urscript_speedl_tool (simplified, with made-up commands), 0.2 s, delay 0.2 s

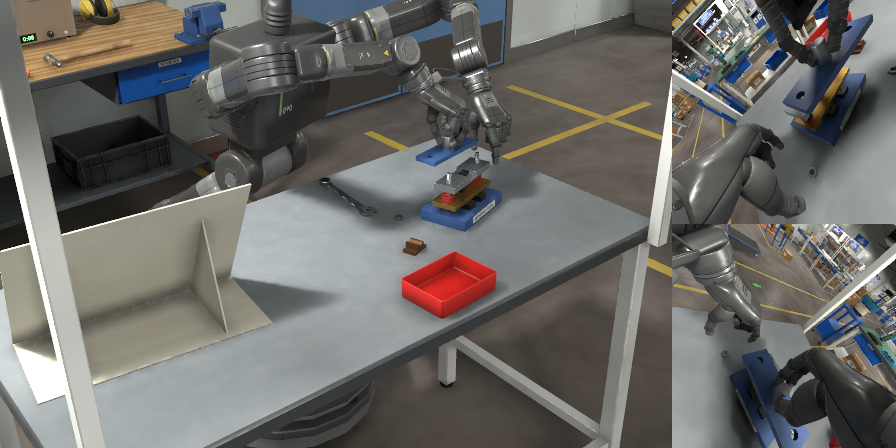R 212 752 1762, -1 100 0, 99 1 -12, 11, tips 16 34 124, 24 61 126, 6 58 125, -10 42 56, -22 42 51. L 316 835 1881, 0 100 0, -41 0 91, 51, tips 15 -2 125, 15 -92 125, 6 -43 74, -10 -40 66, -21 -39 59. Base. Camera 909, -2 47 88, 100 4 0

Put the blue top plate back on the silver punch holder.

right: speedl(in_tool([-0.016, 0.023, 0.005, 0.00, 0.00, 0.00]), a=5)
right: rq_move(255)
right: set_thumb([0.000, 0.000, 0.000])
right: set_index([0.000, 0.000, 0.000])
right: set_middle([0.000, 0.000, 0.000])
right: set_ring([0.000, 0.000, 0.000])
right: set_little([0.000, 0.000, 0.000])
left: speedl(in_tool([0.000, 0.000, 0.000, 0.00, 0.00, 0.00]), a=5)
left: rq_move(119)
left: set_thumb([0.000, 0.000, 0.000])
left: set_index([0.000, 0.000, 0.000])
left: set_middle([0.000, 0.000, 0.000])
left: set_ring([0.000, 0.000, 0.000])
left: set_little([0.000, 0.000, 0.000])
set_base([0.000, 0.000, 0.00])
